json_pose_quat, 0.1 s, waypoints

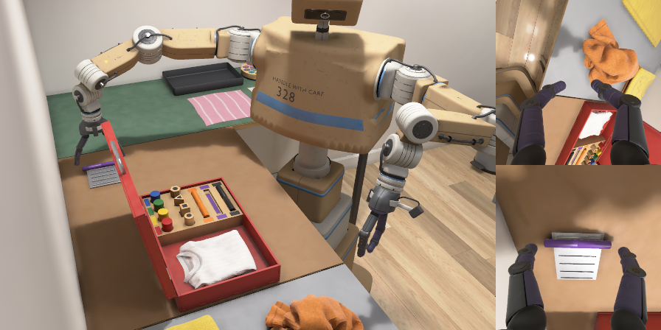R 420 -579 46, -1 0 -100, -81 58 1, 126, tips 0 -75 146, 0 74 147. L 452 350 147, 43 -4 -90, 89 -10 44, 40, tips 0 28 146, 0 -28 147. Base. Camera 1283 555 905, -70 -45 -55, -54 84 1
{"right": {"position": [0.420, -0.579, 0.046], "rotation": [0.003, 0.457, -0.890, -0.002], "gripper": 0.126, "thumb": [0.000, -0.075, 0.146], "index": [0.000, 0.074, 0.147]}, "left": {"position": [0.452, 0.350, 0.147], "rotation": [0.162, 0.725, 0.651, 0.154], "gripper": 0.040, "thumb": [0.000, 0.028, 0.146], "index": [0.000, -0.028, 0.147]}, "base": [0.000, 0.000, 0.000]}

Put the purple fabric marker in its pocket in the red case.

{"right": {"position": [0.420, -0.579, 0.042], "rotation": [0.003, 0.456, -0.890, 0.000], "thumb": [0.000, -0.074, 0.146]}, "left": {"position": [0.452, 0.351, 0.147], "rotation": [0.163, 0.725, 0.651, 0.153], "thumb": [0.000, 0.029, 0.146]}, "base": [0.000, -0.001, 0.001]}
